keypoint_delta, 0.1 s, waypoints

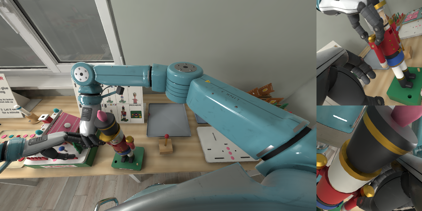R -204 372 178, 6 100 0, -20 1 -98, 20, tips 15 31 124, 24 65 125, 6 67 125. L -312 419 143, 36 93 0, -66 26 -71, 36, tips 15 -22 124, 24 -72 125, 6 -72 126. Base. Head -16 48. Camera 622, 0 74 67, 100 0 0

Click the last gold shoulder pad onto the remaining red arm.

R500488500499501495501501504t500502499i500499499m500498499 L501500499498500501498500502t500500500i500500500 B500499500 E503498
